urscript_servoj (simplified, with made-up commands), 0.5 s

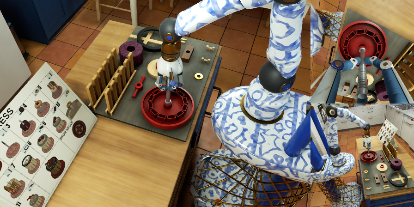R joints -41 9 -29 122 5 51 15, 403 84 154, 0 0 -100, 99 -11 0, 10, tips 0 -12 146, 11 7 146, -11 7 146. Torso joints 595. Base. Camera 205 748 938, 22 -58 -79, -94 -35 0
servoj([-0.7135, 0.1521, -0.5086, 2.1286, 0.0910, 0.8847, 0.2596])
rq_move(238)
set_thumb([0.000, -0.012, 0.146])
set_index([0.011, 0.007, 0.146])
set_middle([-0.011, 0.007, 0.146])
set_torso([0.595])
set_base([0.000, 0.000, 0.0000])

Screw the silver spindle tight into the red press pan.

servoj([-0.8021, 0.1600, -0.6101, 2.1307, 0.1203, 0.8880, 1.3596])
rq_move(255)
set_thumb([0.000, 0.003, 0.138])
set_index([-0.007, -0.006, 0.133])
set_middle([0.008, -0.006, 0.133])
set_base([0.000, 0.000, 0.0001])
